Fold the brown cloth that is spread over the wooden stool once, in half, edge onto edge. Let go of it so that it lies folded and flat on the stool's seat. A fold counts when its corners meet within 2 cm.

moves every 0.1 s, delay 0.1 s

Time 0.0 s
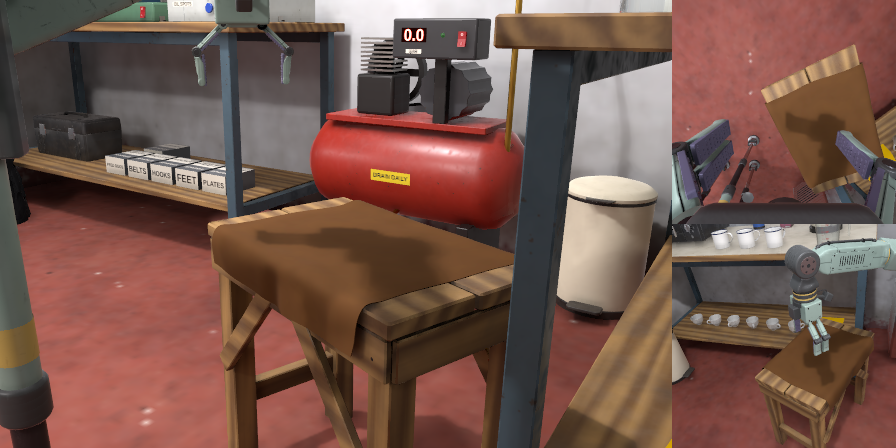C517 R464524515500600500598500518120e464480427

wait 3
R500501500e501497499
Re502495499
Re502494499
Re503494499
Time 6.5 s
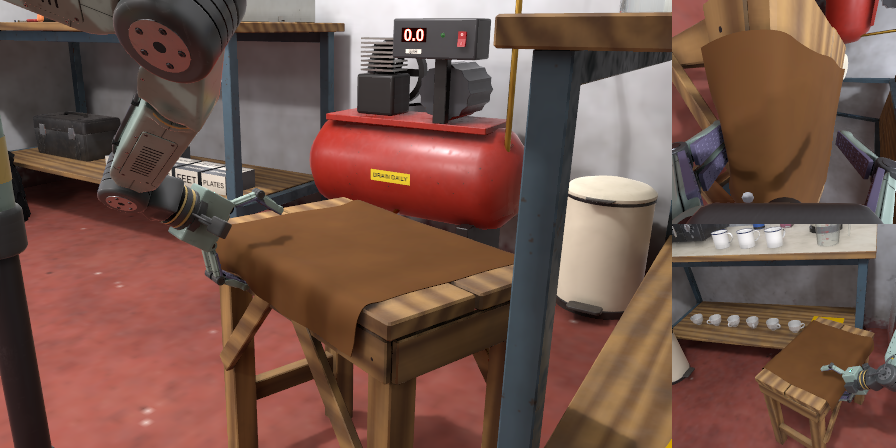C517 R470585494568556548546417532120e466497402

R493488494
R491489494499500502500
R490490494498500504500
R493491495497500504500
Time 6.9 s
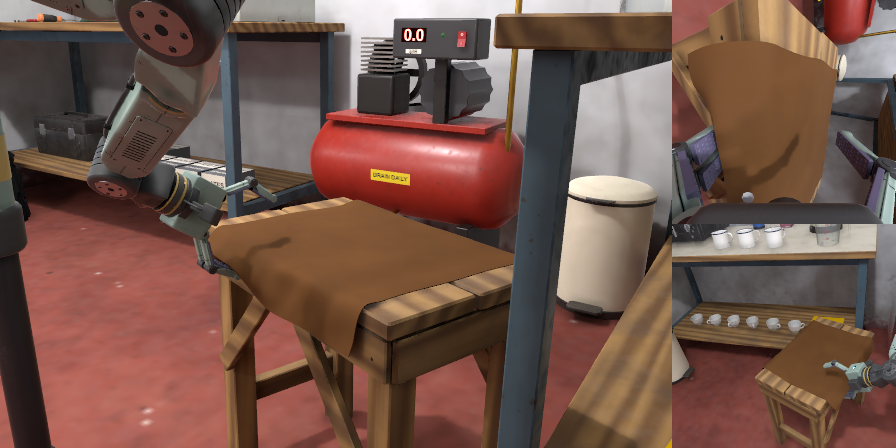C517 R467580492567558547547418533120e467493400

R495493496497500503500
R497494498497500503500
R498493498497500504500
R496495497497500504500
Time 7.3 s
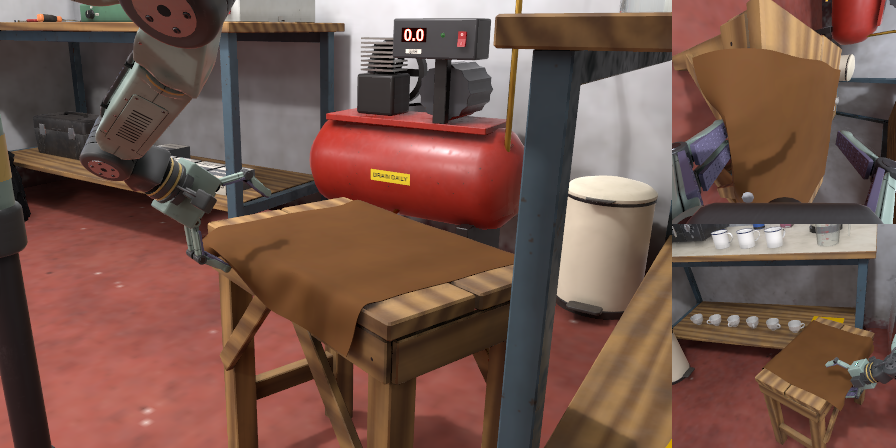C517 R465577490564563545551422536120e468489399

R494498496498500504488
R493500495498500503500
R494500495498500503476
R494500495497500503500
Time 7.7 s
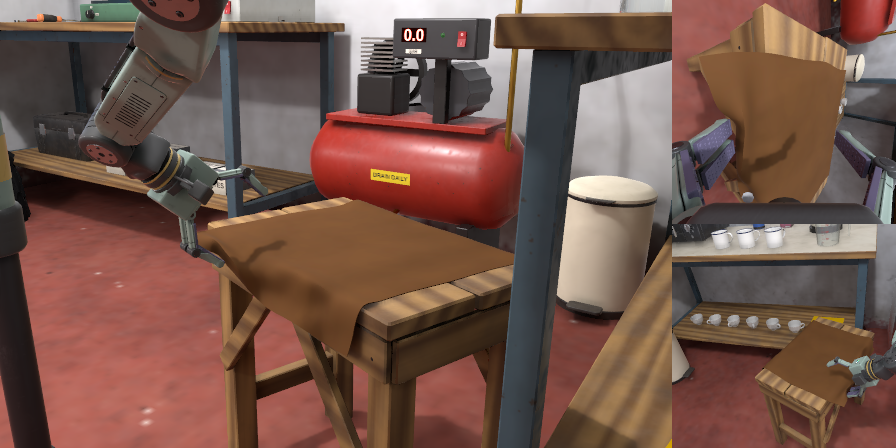C517 R463576489560567543555426539111e468487398

R494499496497500503474
R494499496498500504500
R494499496498500504478
R494500496497500503500
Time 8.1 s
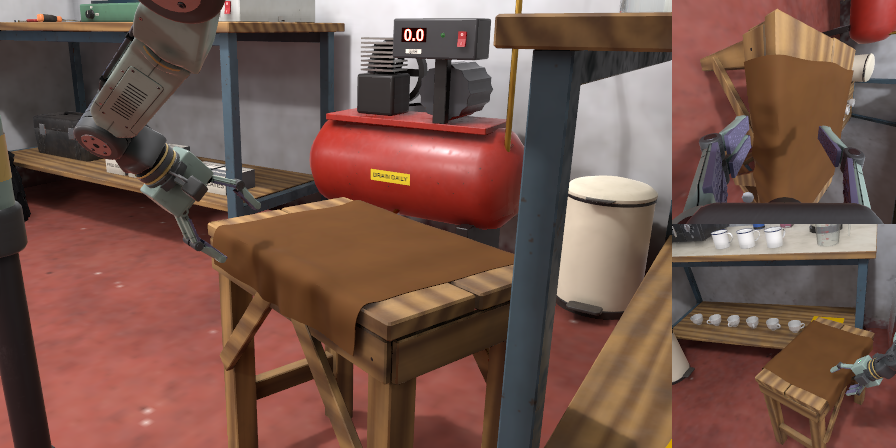C517 R460576487557572540559430541080e469484398

R494500497497500503477
R495500496498500504500
R495500496498500504480
R495500496497500503500
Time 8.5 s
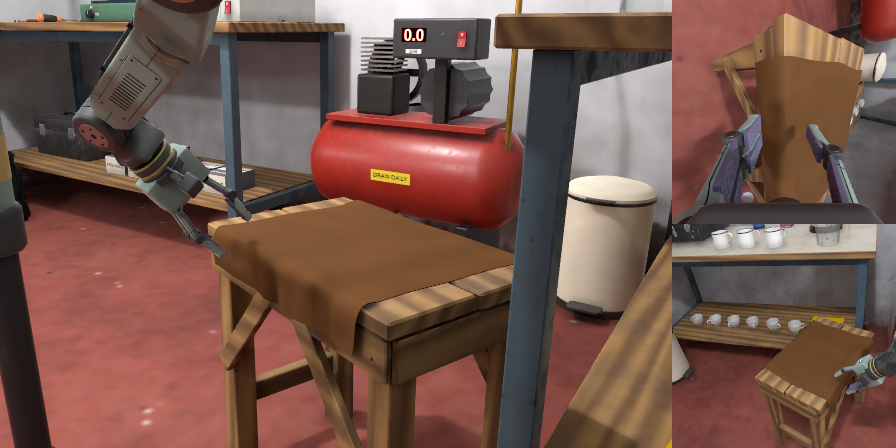C517 R458576485553576538562435544053e469482398

R495500497497500503477
R495500497
R495500497500500501479
R496500497
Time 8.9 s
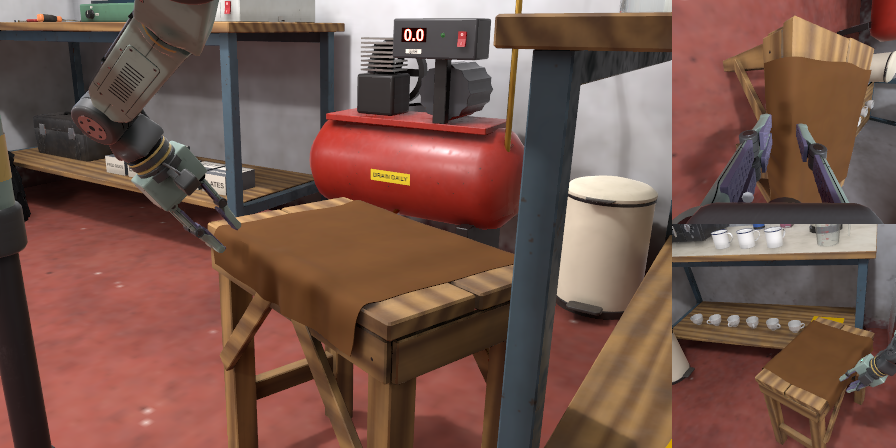C517 R456576484550579536564438546027e469482398

R497500497500500500483
R497501498
R498501499
hold
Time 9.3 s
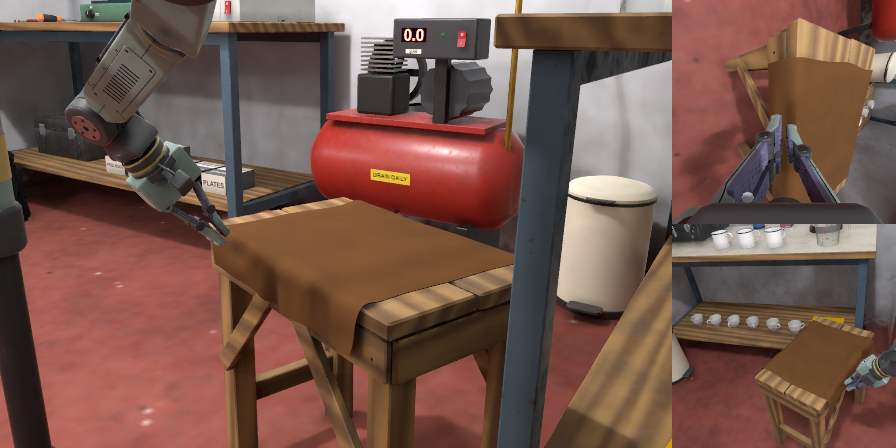C517 R455576483550579536564438546005e469482397

hold
R500500500500500500495
hold
hold
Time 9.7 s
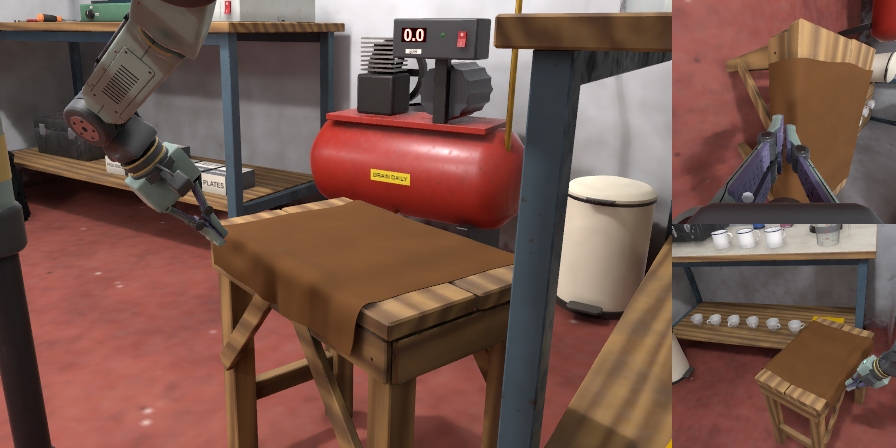C517 R454576483550579536564438546000e469482397

hold
hold
hold
R499501499501500499526
